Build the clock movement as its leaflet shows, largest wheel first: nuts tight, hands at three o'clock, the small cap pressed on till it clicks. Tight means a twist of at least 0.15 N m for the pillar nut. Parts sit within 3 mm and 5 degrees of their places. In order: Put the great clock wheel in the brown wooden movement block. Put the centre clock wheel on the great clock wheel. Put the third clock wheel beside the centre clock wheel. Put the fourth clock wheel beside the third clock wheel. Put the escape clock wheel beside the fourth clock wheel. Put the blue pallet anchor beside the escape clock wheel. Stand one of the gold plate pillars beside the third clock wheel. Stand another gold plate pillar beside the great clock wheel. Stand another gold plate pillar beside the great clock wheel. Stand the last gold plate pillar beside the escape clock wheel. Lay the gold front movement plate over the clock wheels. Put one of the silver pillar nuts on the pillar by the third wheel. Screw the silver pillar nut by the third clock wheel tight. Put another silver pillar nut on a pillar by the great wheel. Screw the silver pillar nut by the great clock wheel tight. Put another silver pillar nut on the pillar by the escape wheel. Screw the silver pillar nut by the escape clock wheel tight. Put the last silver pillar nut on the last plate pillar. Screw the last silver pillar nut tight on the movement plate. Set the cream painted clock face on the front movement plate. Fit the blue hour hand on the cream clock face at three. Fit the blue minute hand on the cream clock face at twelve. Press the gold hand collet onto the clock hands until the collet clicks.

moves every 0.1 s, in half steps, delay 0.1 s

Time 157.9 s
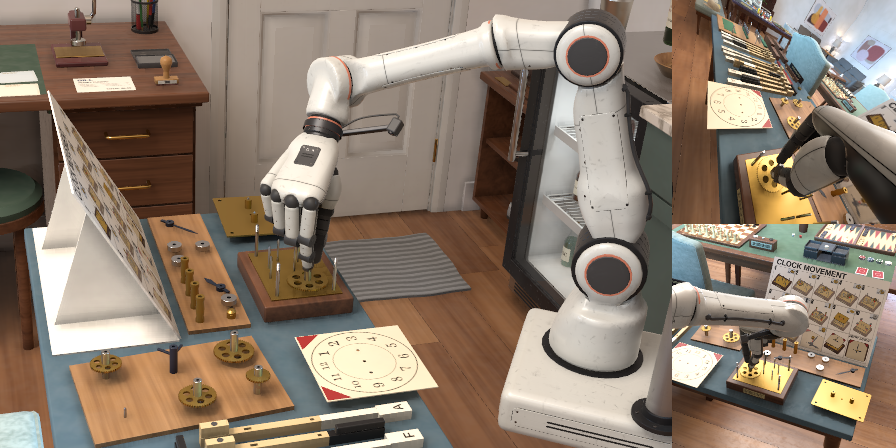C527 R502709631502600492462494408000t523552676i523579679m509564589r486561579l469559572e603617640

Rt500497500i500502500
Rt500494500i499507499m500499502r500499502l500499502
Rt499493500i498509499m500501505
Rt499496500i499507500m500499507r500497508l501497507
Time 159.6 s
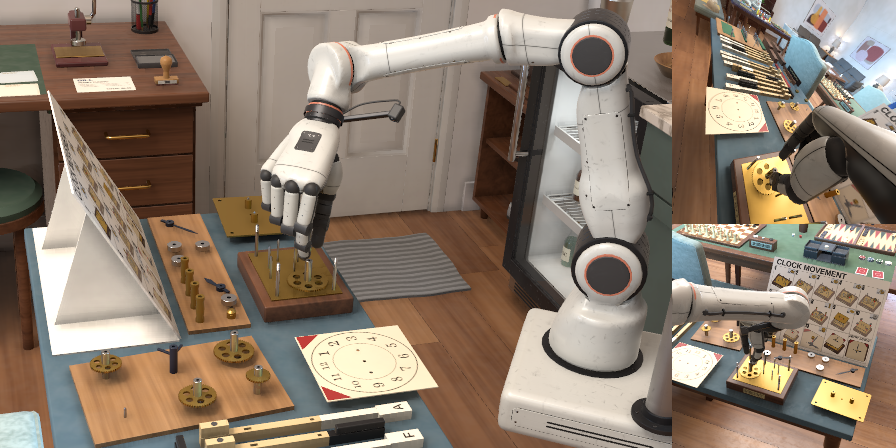C527 R502702631502600492461494408014t521541676i522591678m509562606r486557594l469555585e605617640

R460492421499526496500
R452498409497532497500
R449502403497536497500
R449506402498538499500
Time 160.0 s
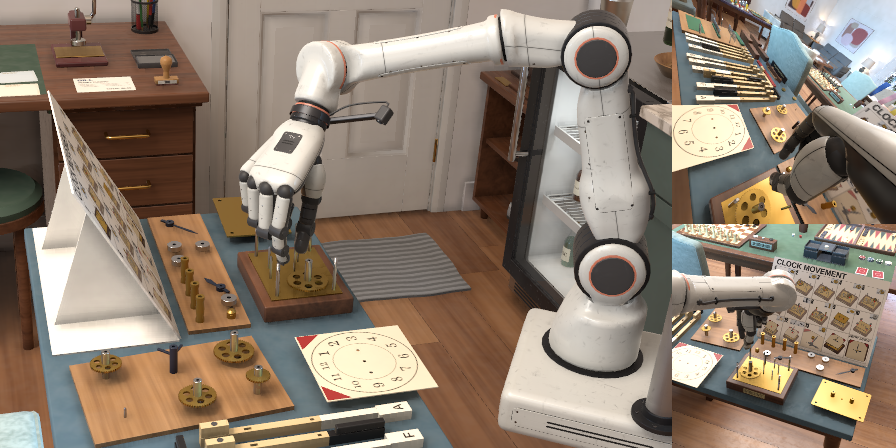C527 R493699615505600491446495416014t521541676i522591678m509562606r486557594l469555585e604617637

R449512403496538501500
R452518407494538501500
R456528416494534501500
R464536429497526503500
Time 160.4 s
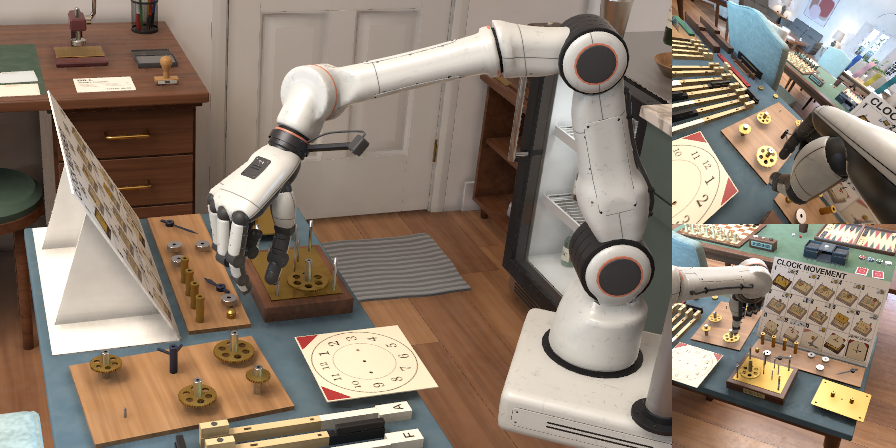C527 R482702594506599488424497435014t521541676i522591678m509562606r486557594l469555585e601618633

R479534456497518503500
R491526480497512503500
R499514496
hold
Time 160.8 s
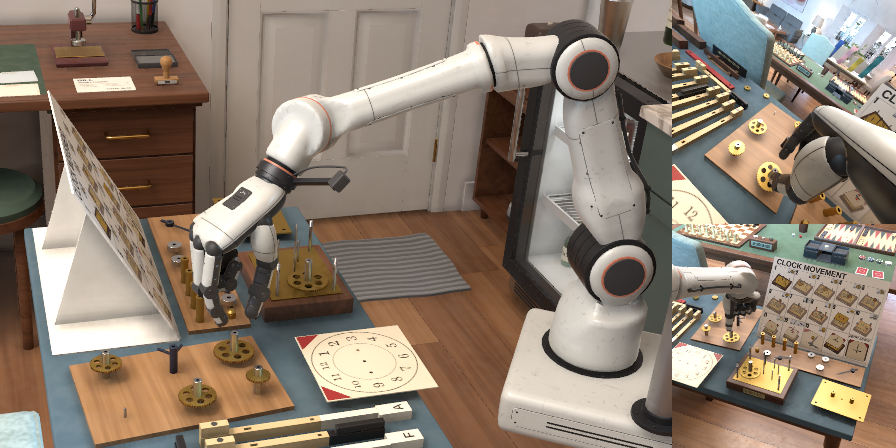C527 R476709584505599486416496447014t521541676i522591678m509562606r486557594l469555585e597619630

hold
R502498501500500502500
hold
R502500501
